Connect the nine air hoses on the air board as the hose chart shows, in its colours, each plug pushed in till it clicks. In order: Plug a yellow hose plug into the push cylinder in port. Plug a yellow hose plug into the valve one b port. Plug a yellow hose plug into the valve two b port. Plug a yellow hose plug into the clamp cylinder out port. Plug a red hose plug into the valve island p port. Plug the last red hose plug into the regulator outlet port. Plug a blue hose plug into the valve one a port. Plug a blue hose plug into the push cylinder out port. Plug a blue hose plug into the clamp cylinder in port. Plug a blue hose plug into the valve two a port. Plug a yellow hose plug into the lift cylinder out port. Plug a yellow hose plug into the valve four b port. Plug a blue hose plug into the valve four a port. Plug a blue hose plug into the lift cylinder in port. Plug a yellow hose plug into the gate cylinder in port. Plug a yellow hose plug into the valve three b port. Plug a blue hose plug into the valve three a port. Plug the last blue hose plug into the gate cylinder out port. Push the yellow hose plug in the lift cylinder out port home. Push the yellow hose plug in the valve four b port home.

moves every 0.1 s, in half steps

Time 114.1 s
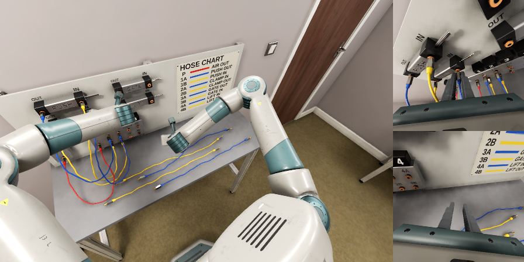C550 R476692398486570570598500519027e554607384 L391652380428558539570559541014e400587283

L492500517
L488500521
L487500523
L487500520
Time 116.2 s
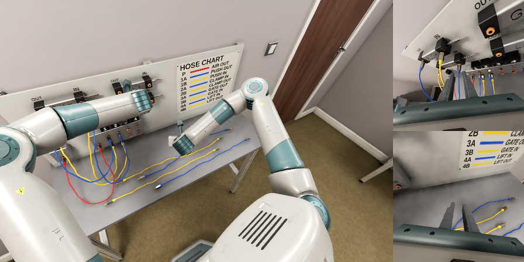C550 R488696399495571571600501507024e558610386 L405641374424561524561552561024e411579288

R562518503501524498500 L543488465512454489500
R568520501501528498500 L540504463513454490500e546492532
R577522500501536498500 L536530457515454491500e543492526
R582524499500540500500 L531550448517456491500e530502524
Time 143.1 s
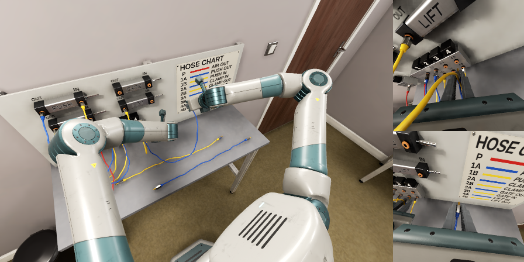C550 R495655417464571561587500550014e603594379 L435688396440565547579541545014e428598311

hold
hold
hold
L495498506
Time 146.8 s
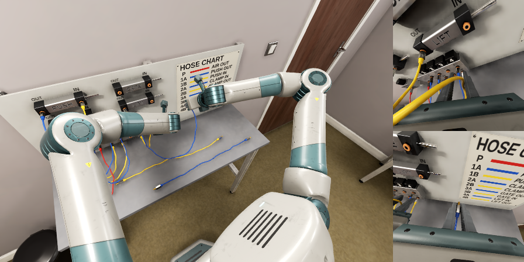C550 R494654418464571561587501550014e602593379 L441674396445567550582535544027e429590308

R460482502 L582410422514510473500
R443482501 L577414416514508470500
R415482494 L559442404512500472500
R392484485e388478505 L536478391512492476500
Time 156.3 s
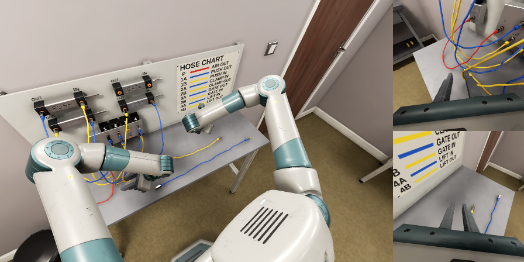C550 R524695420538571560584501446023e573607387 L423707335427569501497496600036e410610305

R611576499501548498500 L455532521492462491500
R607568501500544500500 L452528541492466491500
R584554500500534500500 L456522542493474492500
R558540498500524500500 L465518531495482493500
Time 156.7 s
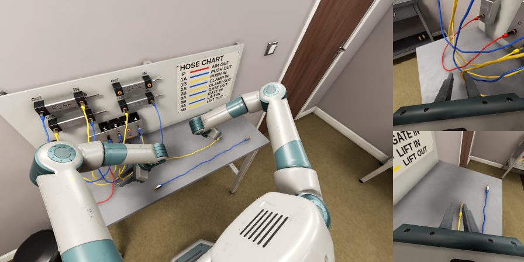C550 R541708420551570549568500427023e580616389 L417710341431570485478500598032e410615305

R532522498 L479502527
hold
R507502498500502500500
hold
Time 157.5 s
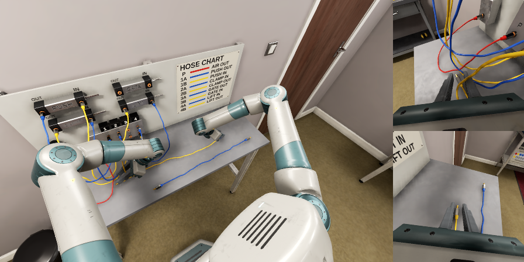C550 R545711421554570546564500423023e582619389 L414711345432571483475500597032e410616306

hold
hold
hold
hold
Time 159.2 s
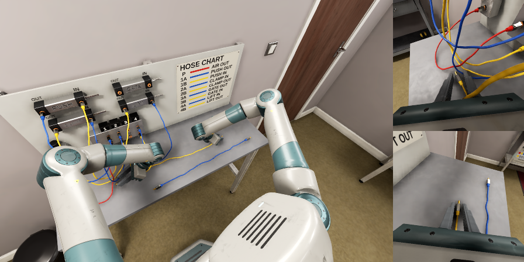C550 R545719420553570547566500425023e580624390 L414718344432571483475500597032e410621307

hold
L500500497
R500502497500500500477
hold
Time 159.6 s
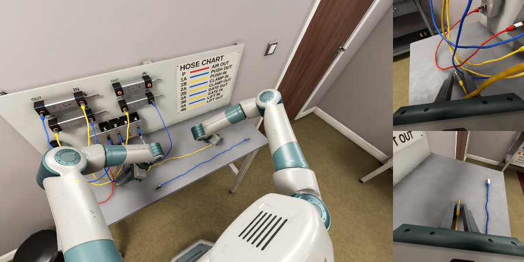C550 R545719420553570547566500425016e580624390 L414718344432571483475500597032e410621307

hold
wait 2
R495502496
R492500494 L500498497500498500486
hold
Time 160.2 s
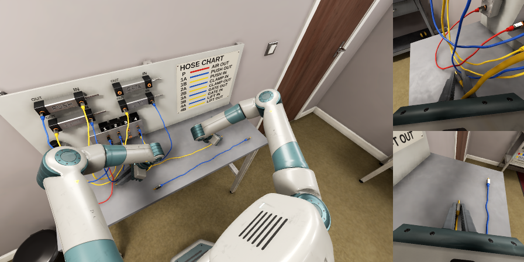C550 R544719420554570547566500425014e579624390 L414718344432571482475500597018e410621307

hold
R497500495
L498500499
L498500503
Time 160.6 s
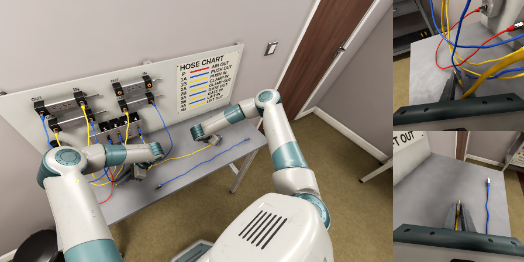C550 R544719420554570547566500425014e579624390 L414718344432571482475500597018e410621307

L496502505
L498508503
L499516502
hold
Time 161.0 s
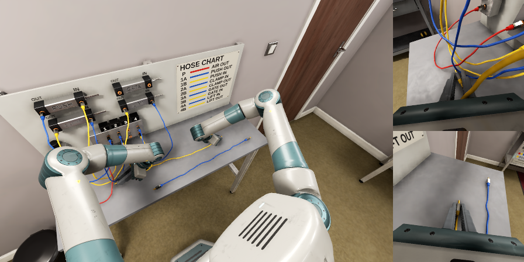C550 R544719420554570547566500425014e578624390 L413719345432571482474500597018e410622307

hold
L500506497500502500491
L500506497500502500491
L500506497500500500493
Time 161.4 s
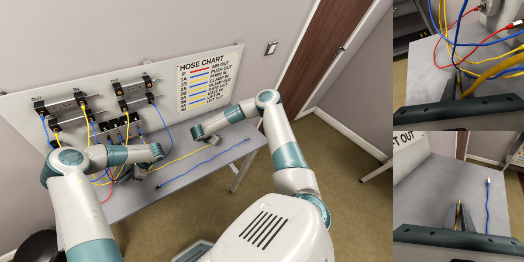C550 R544719420553570547566500425014e578624390 L413719345431570482475500597015e411623308

L500506497501500498493
L500506497501500498493
hold
hold
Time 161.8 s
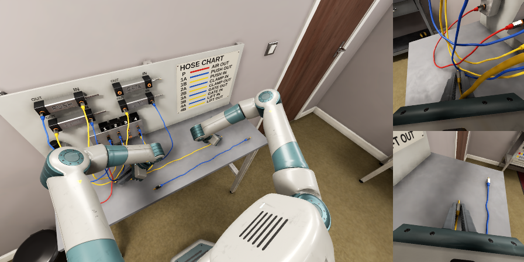C550 R544719420554570547566500425014e578624390 L413719345431570483475500597015e411623308

hold
hold
hold
R497482495 L501488498500502497500e501484498
R495466493499498502500 L504468498500506497500e499470494
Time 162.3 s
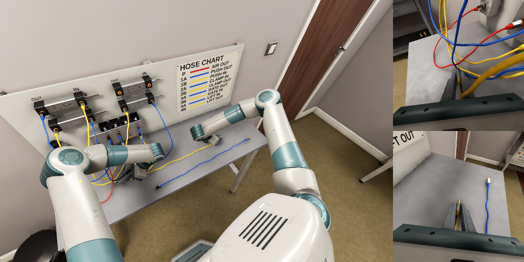C550 R543719420553570547566500425014e578624390 L413719345432571483476500597015e411623308

R496444489500494500500e507462495 L508446496501516498500
R499434482500492500500 L513434490500526500500
R505436471501488498500 L516438480500536500500
R510440462500482500500 L521446468500540500500
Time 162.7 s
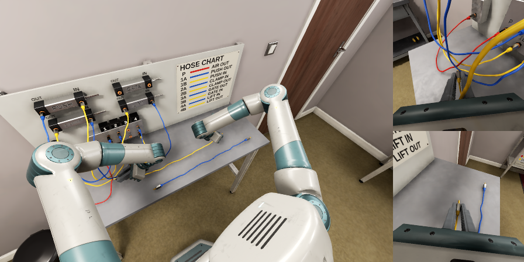C550 R543709417550570550570500429014e581617389 L416709344430571494491500600015e409614305

R506436461500474500500 L532450454500538500500
R498428468500468500500 L545452441500534500500
R489432478500470500500 L542460447499528502500
R483444489500476497500 L533472462499522502500
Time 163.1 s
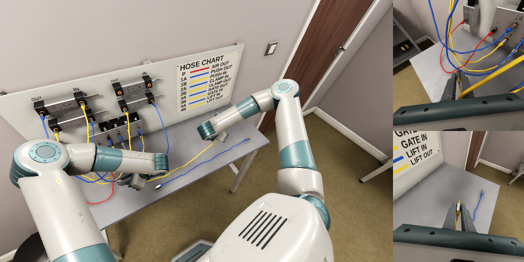C550 R543698412541571558581501441014e588610387 L422702336430571507510500600015e408605301

R484466498
hold
L503500490504506501500
hold
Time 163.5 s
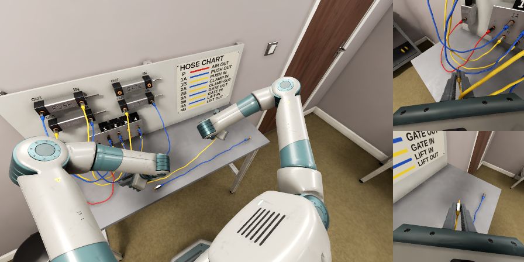C550 R541696413540570559583499445014e588607387 L423701336431572507512502599015e408604300

R501494493
hold
hold
hold
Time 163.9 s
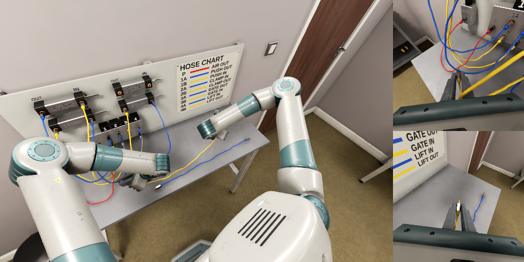C550 R541696412540570559583500445014e589607387 L424701335431572507512502599015e408604300

R499496494
hold
hold
R499496494
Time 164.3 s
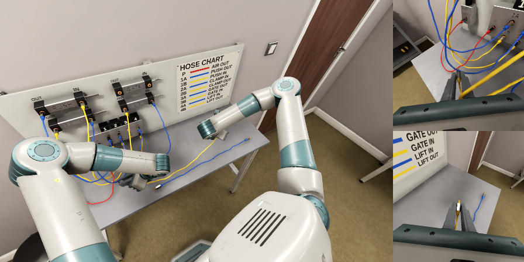C550 R541696412540570559583500445014e588607386 L424701335431572507512502599015e408604300

hold
hold
R489482494502492501500 L507494491506512502500
R477464494502486501500 L513486493506520502500
R453434491500474500500e494456488 L522470502506532502500
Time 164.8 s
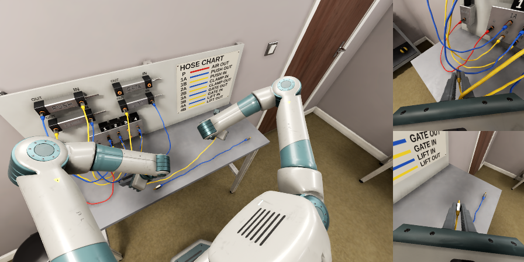C550 R540694412537570561585500448014e589606386 L424700336431572509515502599015e408603300

R433410488500466500500e491440483 L530454514506542502500
R417394482500458500500 L536440526507550501500
R411390483500454500500 L538428536506554499500
R407390485500452500500 L543416545504556498500
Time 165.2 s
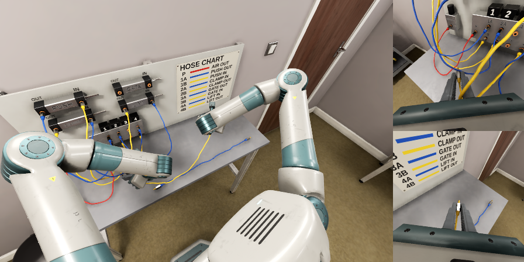C550 R528679411524571567594500467014e588596383 L428693341434571523535502594015e409596298

R405392488500452500500 L546408552504556498500
R398396493502454501500 L548404556504554498500e492434450
R393402496502454501500 L544408561504552498500e490440448
R393406494502454501500 L535422571503550500500
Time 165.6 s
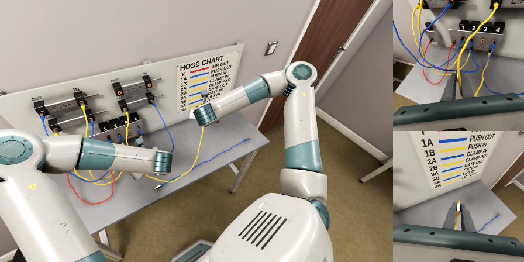C550 R512662409505571571600500493014e587587379 L435679349444571542561500579015e409585290

R393408486500452500500e488460480 L522448582501548498500
R402412475500454500500e491460480 L503492592500544500500
R412416463500456500500e493462479 L485532596500540500500
R418422458502460501500e491468483 L469566593503532500500
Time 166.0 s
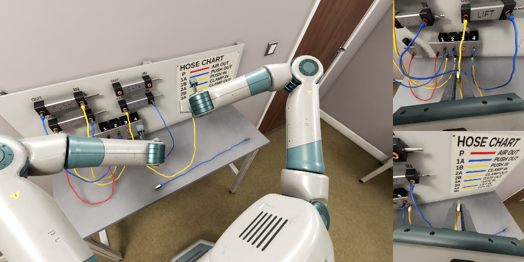C550 R496648406487571570598499518014e585580375 L437675364457572555579500562015e405585286

R420430459502464501500e483474486 L460584588503524500500
R415436465502468501500e470480489 L452592582503518500500
R407440472499470502500e461484492 L450592578502512501500
R403444481499472502500e454488494 L450590573502508501500
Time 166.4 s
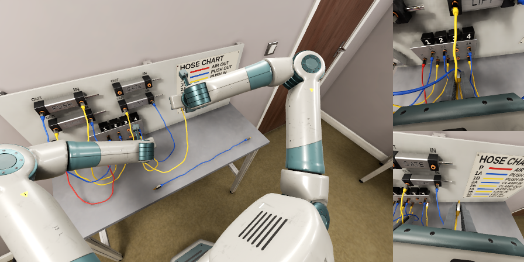C550 R482637400474570566593500537014e582576373 L430689378464571560585500552015e400597290

R402448488500472500500e450492496 L456582568
R420460495502478501500e457498499 L467566551
R443472498502484501500e469502501 L478546534501502498500
R468484498 L489526517
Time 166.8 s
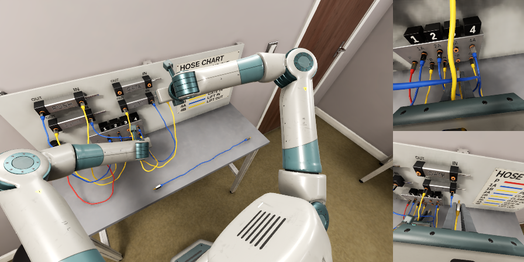C550 R468631399466571562587500549014e575574372 L424700388465571561587500550015e399607294

R487490497
L499502502
hold
hold
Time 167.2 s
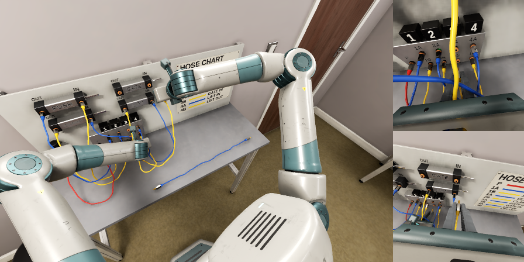C550 R466630399464570562587500550014e574574372 L423702389465571561587499550015e399608294

hold
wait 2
R503500500 L502498497
hold
hold
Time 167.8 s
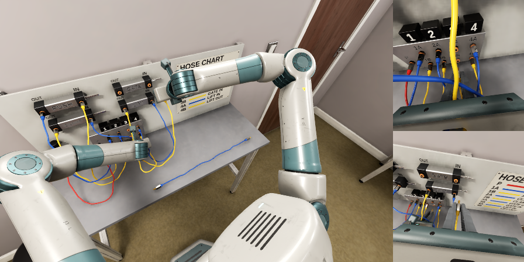C550 R467630399464570562587500550014e574574372 L424702389465571561587499550015e399608294

hold
L501498498
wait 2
L500496513
L497496526
L494494533
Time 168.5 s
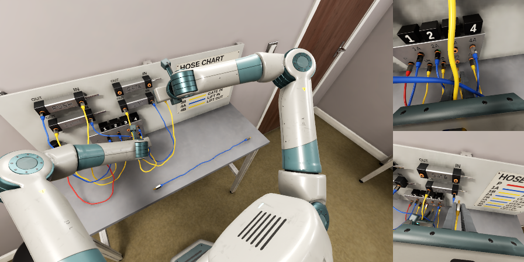C550 R467630399464570562587500550014e574574372 L424702390465571561587499550015e400609295

L488496531
L488496524
L491496518
L493496512
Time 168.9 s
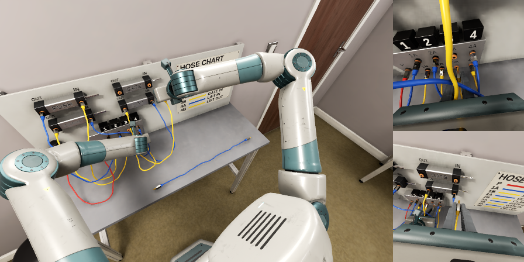C550 R467630399464570562587500550014e574574372 L422702395466571561587499550015e401609296

L493496512
hold
hold
hold
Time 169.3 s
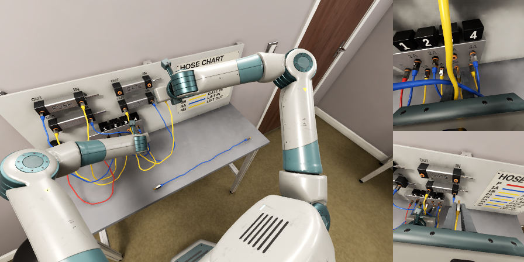C550 R467630399464570562587500550014e574575372 L422702395466572560587500550015e401609296

L500496497
L507496485
L517496470
R502496497 L524498457
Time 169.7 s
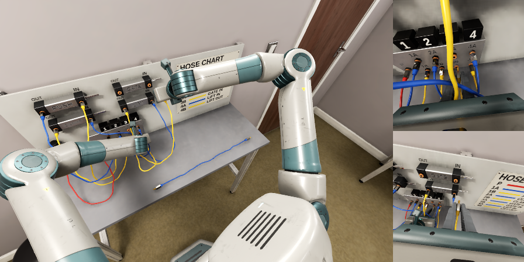C550 R466630400465570562587500550014e574575372 L423702394466571561587499550015e401609296

L520498462
L510500475
hold
hold
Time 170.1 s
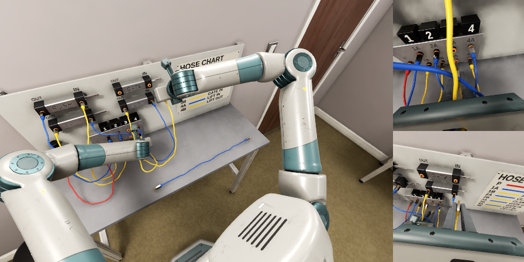C550 R467630399464570562587500550014e574574372 L425702389465571561587499550015e400609295

hold
hold
hold
hold
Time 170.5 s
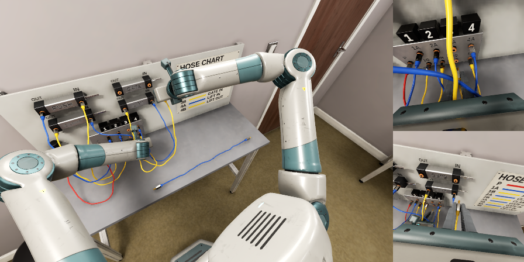C550 R467630400464570562587500550014e574574372 L425702389465571561587499550015e400609295

L508482483
L517464465e500472490
L531434442e502446478
L541412426
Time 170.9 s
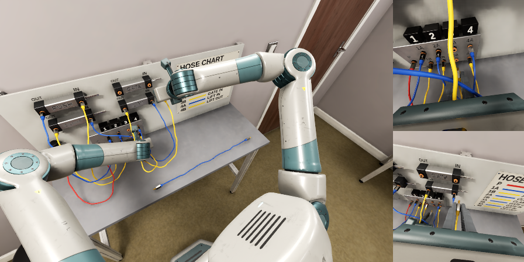C550 R467630400464570562587500550014e574574372 L427697385466571561587499550015e399605293

L551402413
L556404407
L567422403
L578448406e531444497
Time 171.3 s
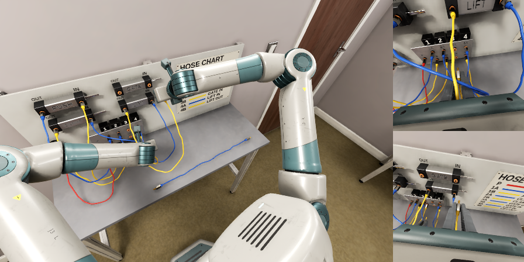C550 R467630399464570562587500550014e574574372 L436682371466571562587499550015e400592286

L585498422
L589550443499500502500
L587590465
L581610482
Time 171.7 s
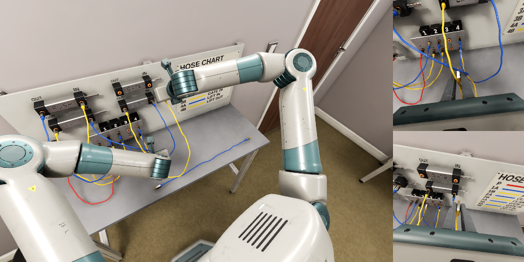C550 R467630399464570562587500550014e574574372 L450686361465571561587500550015e407593294

L571618501
L559618516e556600581
L539602531
L519580541
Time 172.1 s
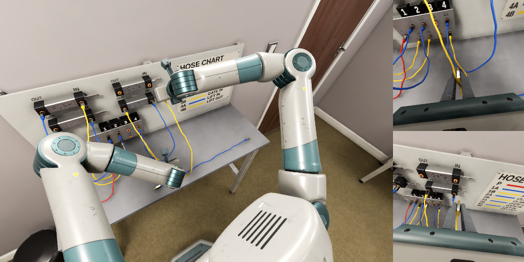C550 R467630400464570562587500550014e574574372 L460705363465571561587500550015e417608308

L505564532
L498556519
L498550506
L498540499
